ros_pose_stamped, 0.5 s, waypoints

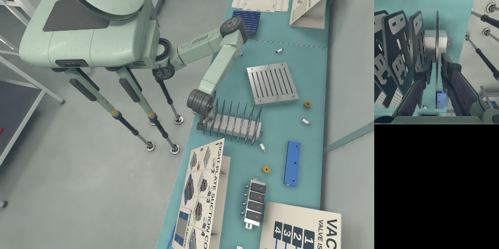R 452 -242 128, 5 26 -97, -98 19 0, 16. Base. Camera 501 -627 947, -15 37 -91, 99 8 -13
pose: {position: {x: 0.4519, y: -0.2416, z: 0.1276}, orientation: {x: -0.630, y: 0.765, z: 0.083, w: 0.103}}
gripper: {position: 0.0162}
base: {forward: 0.0000, left: 0.0000, turn_left: 0.000}

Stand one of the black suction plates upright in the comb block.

pose: {position: {x: 0.4509, y: -0.2413, z: 0.1264}, orientation: {x: -0.633, y: 0.763, z: 0.085, w: 0.099}}
gripper: {position: 0.0002}
base: {forward: -0.0001, left: -0.0001, turn_left: 0.000}
